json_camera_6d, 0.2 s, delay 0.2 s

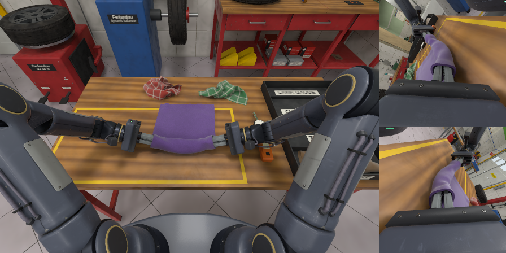R 74 61 676, -94 19 29, -28 -91 -30, 6. L -126 57 680, 94 24 25, -31 90 31, 5. Base. Head 0 52. Camera 616, 0 -61 -79
{"right": {"position": [0.074, 0.061, 0.676], "rotation": [-0.209, 0.366, -0.907, -0.277, -0.912, -0.304], "gripper": 0.006}, "left": {"position": [-0.126, 0.057, 0.680], "rotation": [0.152, 0.373, -0.916, -0.310, 0.897, 0.314], "gripper": 0.005}, "base": [0.000, 0.000, 0.000], "head": [0.001, 0.909]}

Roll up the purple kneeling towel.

{"right": {"position": [0.075, 0.062, 0.681], "rotation": [-0.256, 0.344, -0.904, -0.325, -0.911, -0.254], "gripper": 0.004}, "left": {"position": [-0.126, 0.058, 0.684], "rotation": [0.199, 0.356, -0.913, -0.358, 0.894, 0.270], "gripper": 0.000}, "base": [0.000, 0.000, 0.000], "head": [0.002, 0.909]}
